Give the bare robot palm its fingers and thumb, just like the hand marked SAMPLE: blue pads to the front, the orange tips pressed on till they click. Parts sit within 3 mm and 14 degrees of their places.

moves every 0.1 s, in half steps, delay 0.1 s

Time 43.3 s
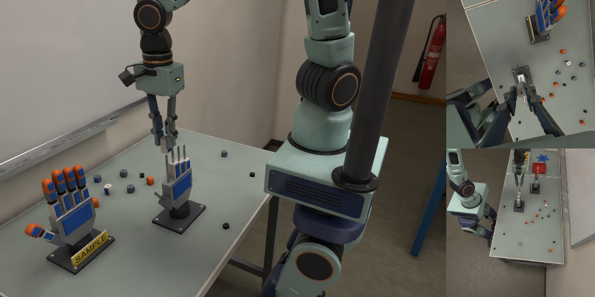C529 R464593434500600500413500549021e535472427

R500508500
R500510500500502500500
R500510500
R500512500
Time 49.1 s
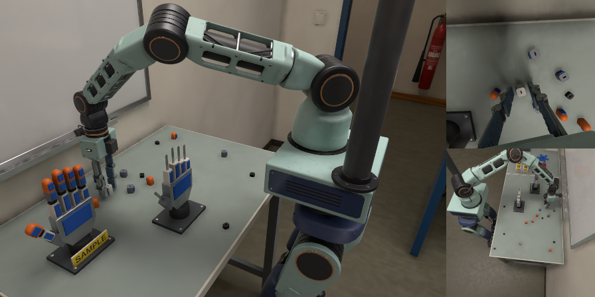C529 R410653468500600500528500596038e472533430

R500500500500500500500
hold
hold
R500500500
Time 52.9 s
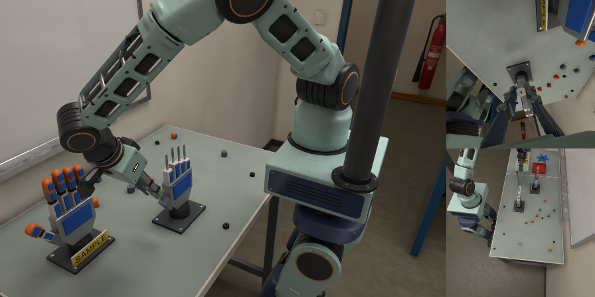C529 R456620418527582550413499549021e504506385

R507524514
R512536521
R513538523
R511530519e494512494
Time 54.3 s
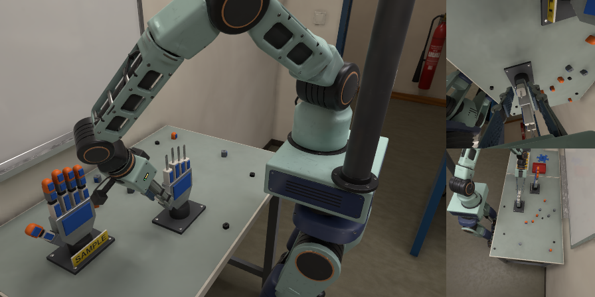C529 R459629423528582550413500549038e502509384

R489450469
R497438463497504502500
R537446473488514508500
R585468491481522511500
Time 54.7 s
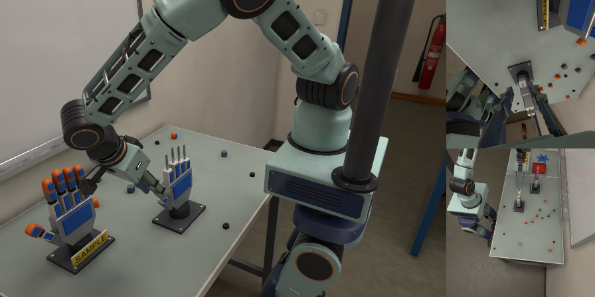C529 R460617416527585545415499553038e508500387

R607502508478526514500e564424541
R603534517480524513500e549446537
R592560525482522512500e521470532
R579572529485520513500
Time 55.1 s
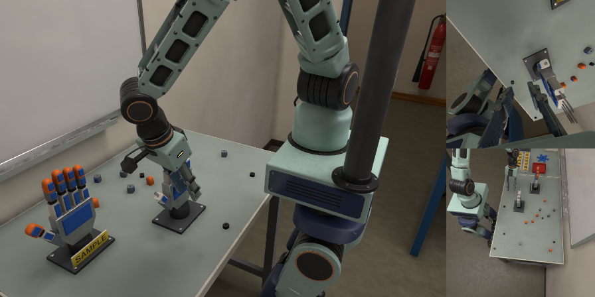C529 R482623420524593527426500567038e518488395

R574582532486520512500
R567584532488518511500
R556578530489514509500
R546568522491510508500
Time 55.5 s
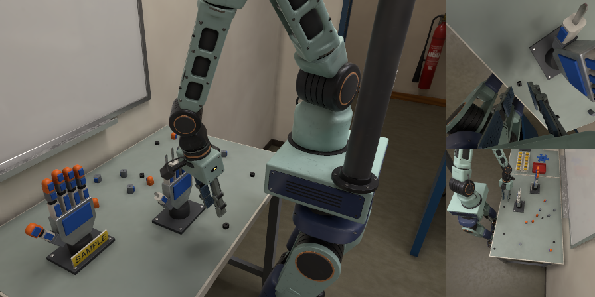C529 R497642426518597515435500576038e509490401

R528550513496506505500
R514536507
R504518502
hold
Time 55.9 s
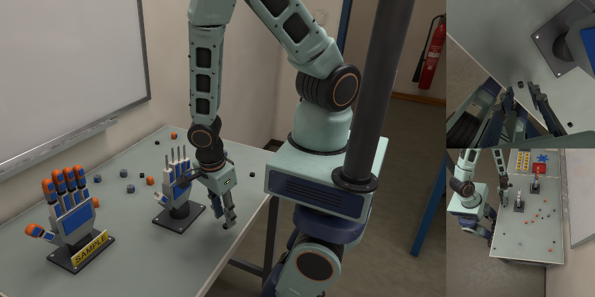C529 R501650428517598514437500578038e501495405

R500500500498500501500
R500500500
hold
hold
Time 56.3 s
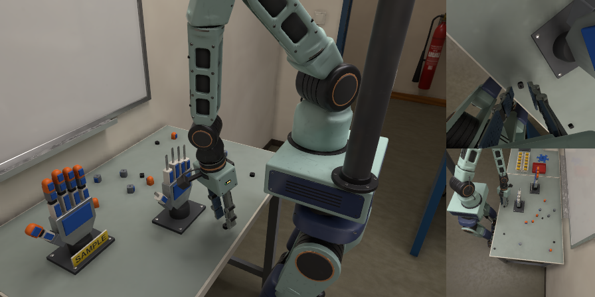C529 R501650428516598513437500578038e500495406

hold
R501508502500494500500
R502518503500490500500
R505522504500492500500
R504518502
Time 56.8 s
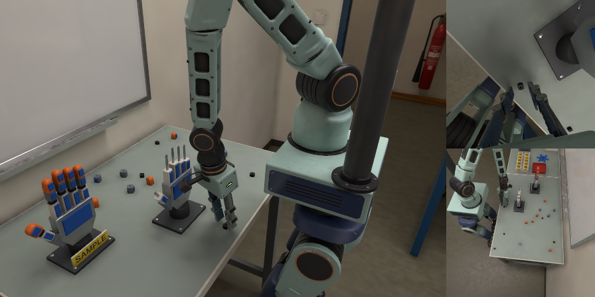C529 R501653429515598514434500575038e497498407

R504510502
R501504502
hold
hold
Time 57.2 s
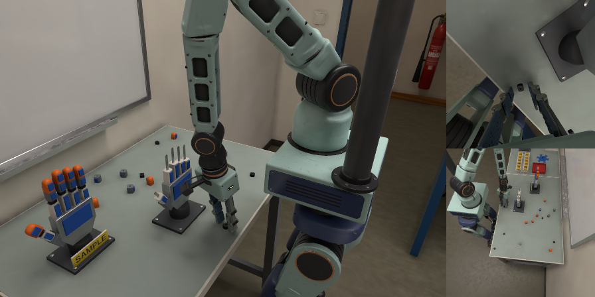C529 R502654429515598514434500575038e496499407

R499500498500500500462
hold
R500500500
hold
hold
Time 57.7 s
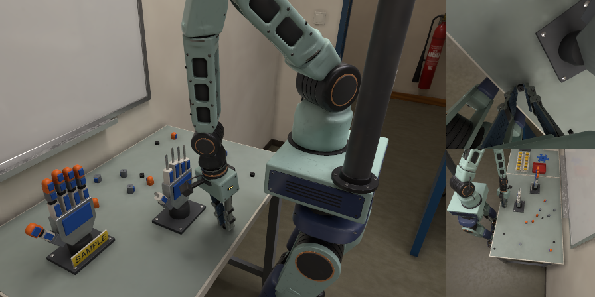C529 R501654429515598514434500575014e496499407

hold
R497492499
R496478498
R493456500500498500500
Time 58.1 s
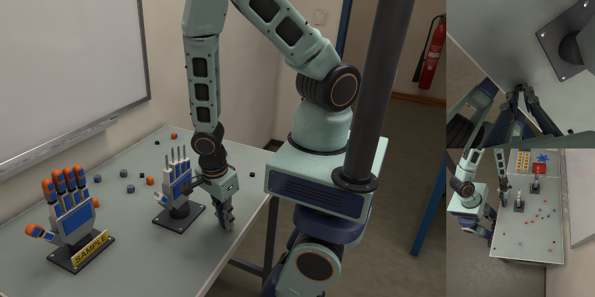C529 R501653429515598514433500575013e498497407

R484434506500494500500
R478414514502488499500
R475404524502482499500
R472398531502480499500e593440520
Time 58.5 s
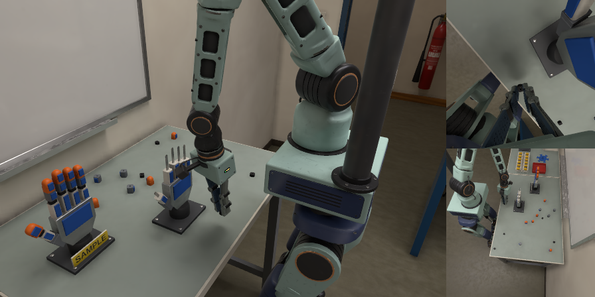C529 R498637431514598514429500570013e515484409

R469396533502480499500e592446532
R466394532502480499500e589452546
R467396534503480501500
R460400537503480501500
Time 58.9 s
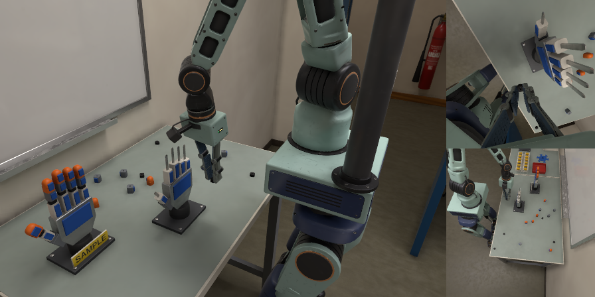C529 R491614438512598516419500559013e535473419

R449408542502482499500
R437428542502488499500
R429460541502494499500
R440488533
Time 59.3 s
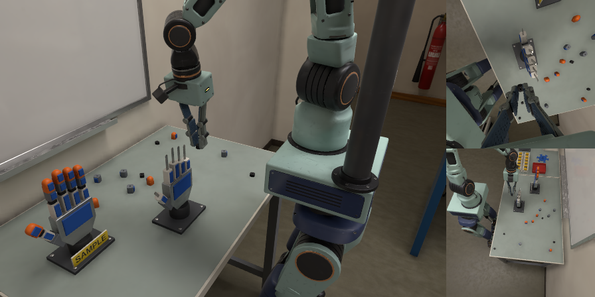C529 R480597446510598517413500550013e538471424

R466514521
R488518511
R498510504
hold
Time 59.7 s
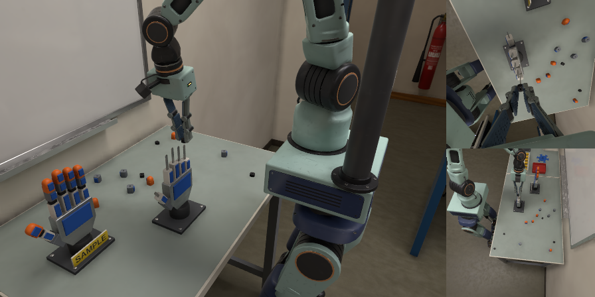C529 R474599450510598518413500549013e532473422

hold
hold
R497504499
R497508499
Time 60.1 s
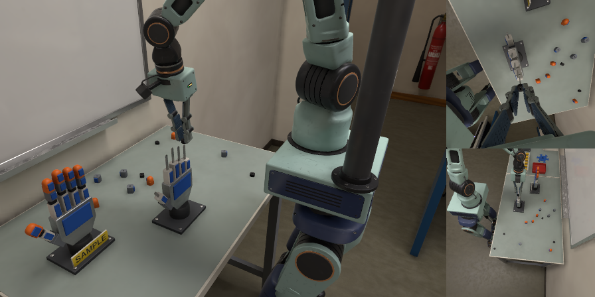C529 R474599450510598518413500549013e531473421

R497512499
R500512500
R501510502
R501510502
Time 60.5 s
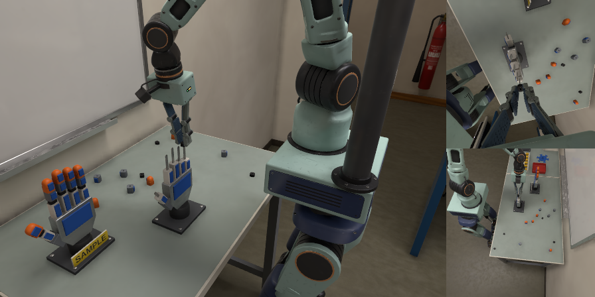C529 R473601450510598518413500549013e530474420

R500508500
hold
hold
R500502500
R500512500
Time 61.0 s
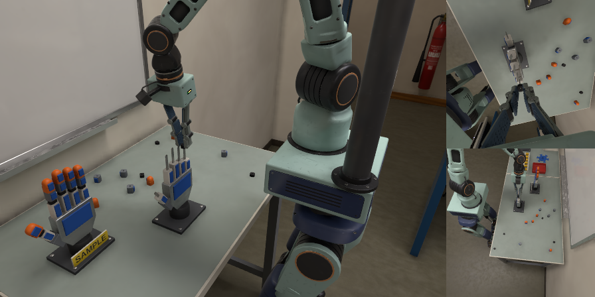C529 R473602450510598518413500549013e529475420

R500524500e482510483
R500534500
R500538500
R500532500
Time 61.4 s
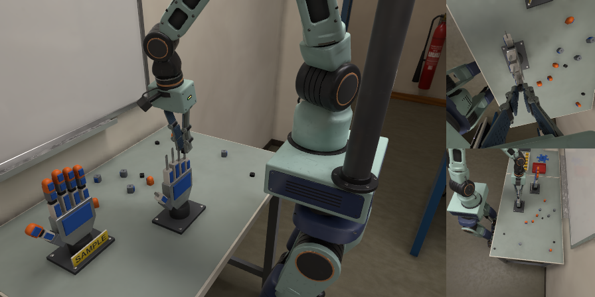C529 R473608450510598518413500549013e523477417

R500520500500500500525
hold
R500502500
hold
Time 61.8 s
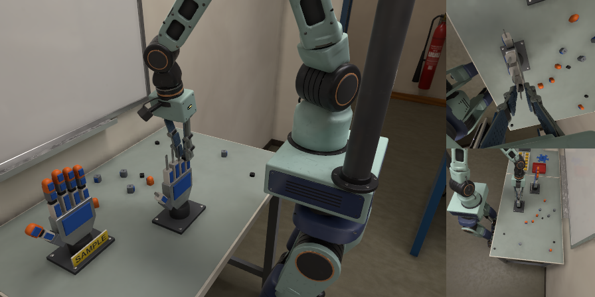C529 R473612450510598518413500549033e521478416

hold
hold
R499480496
R497458492
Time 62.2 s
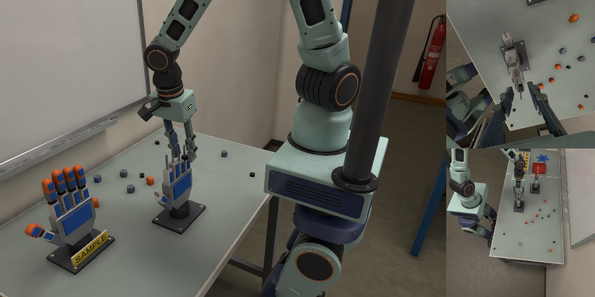C529 R473610450510598518413500549038e523478417

R492430488
R492414491
R506436527500506500500
R525480570498514501500
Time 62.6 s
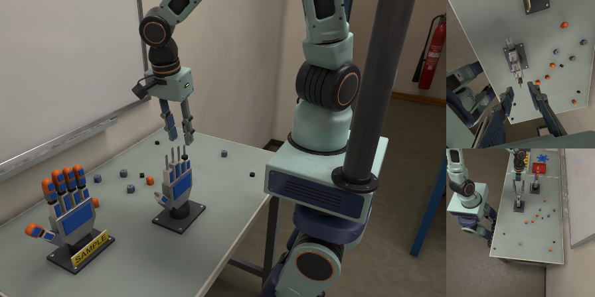C529 R473595450510598518414499551038e533473422

R548526586497530502500e495498518
R567558575495548503500
R578574563496558505500
R581578559494562506500
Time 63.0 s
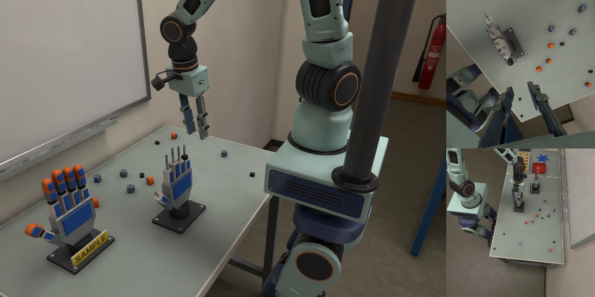C529 R486606467512599510434500575038e529474426

R580578557496562508500
R582580558497564509500
R581580556498566508500
R582580558498566508500e437536578
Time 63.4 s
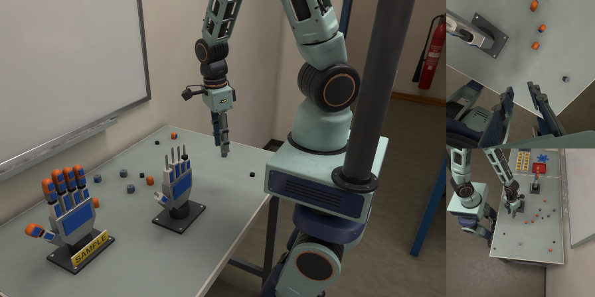C529 R504623480508600502477500597038e517478437

R581578556499564510500e440546591
R580576555501562509500e453552609
R575574551503558508500e475552625
R561568544502548506500e502546621
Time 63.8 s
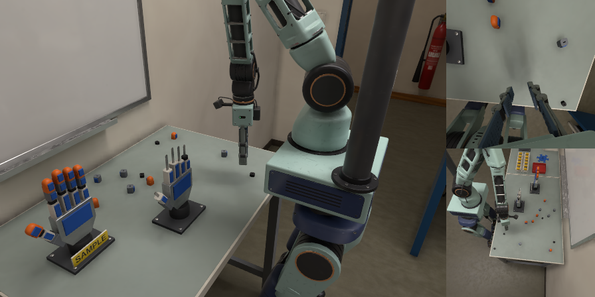C529 R521640491502600499523501597038e507489460

R539556526502530503500e506542595
R514540510502512503500
R501522502
hold
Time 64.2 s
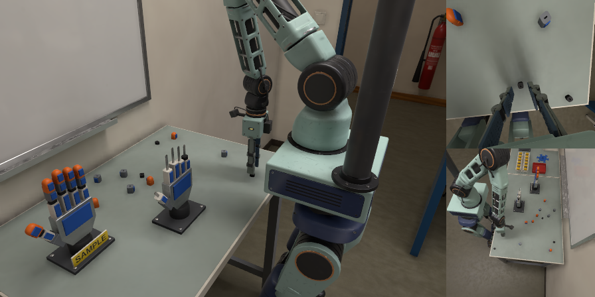C529 R526650495500600500537500593038e507497475

hold
hold
hold
hold
R500510500500498500500
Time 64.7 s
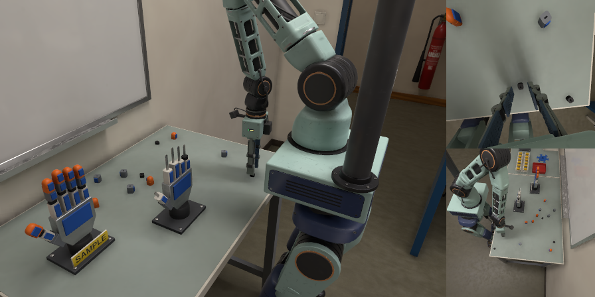C529 R526650495500600500536500593038e507497475

R500520500500494500500
R498524501
R498520501
R499512498
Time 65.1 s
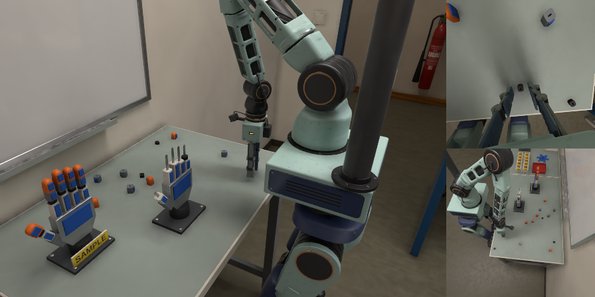C529 R526654495500600500534500594038e503502477

hold
hold
hold
R500500500500500500462
